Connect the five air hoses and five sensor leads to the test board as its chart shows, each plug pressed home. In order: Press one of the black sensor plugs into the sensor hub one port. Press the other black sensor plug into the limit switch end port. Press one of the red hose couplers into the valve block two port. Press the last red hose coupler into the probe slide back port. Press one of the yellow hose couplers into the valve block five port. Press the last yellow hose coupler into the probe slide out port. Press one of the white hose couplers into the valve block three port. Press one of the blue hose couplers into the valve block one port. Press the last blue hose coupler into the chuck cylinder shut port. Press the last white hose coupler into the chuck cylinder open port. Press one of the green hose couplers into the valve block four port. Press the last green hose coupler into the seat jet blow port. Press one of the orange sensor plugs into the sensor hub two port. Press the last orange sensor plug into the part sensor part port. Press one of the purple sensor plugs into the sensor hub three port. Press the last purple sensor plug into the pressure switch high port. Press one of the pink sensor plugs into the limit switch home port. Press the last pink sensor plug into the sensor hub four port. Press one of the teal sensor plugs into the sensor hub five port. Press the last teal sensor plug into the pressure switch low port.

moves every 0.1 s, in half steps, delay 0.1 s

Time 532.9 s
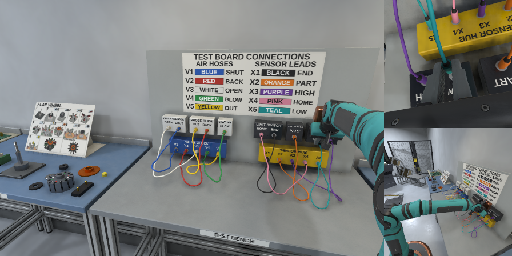C519 R633596476518573566404500527013

R503496512
R501498512
R500496510
R500498508
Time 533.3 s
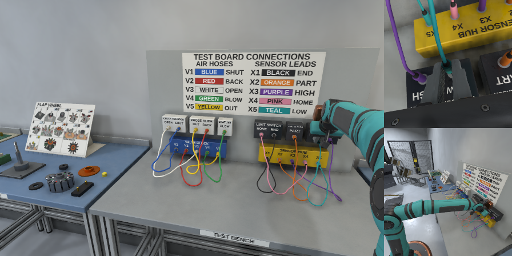C519 R633596478518573566404499527013

R501498506
hold
hold
hold
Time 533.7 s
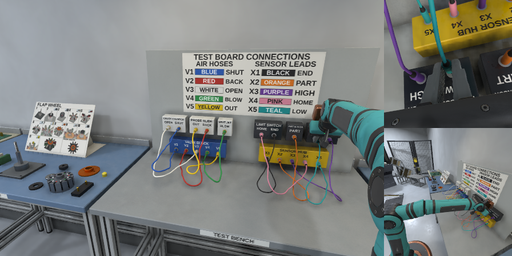C519 R633596480518573566404499526013

hold
hold
hold
hold
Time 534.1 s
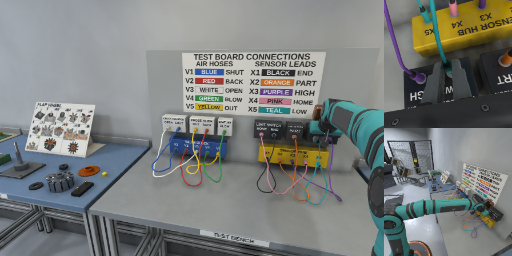C519 R633596479518573566404499526013

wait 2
R498496500
R499496504500498498500
R499498506
R499498506
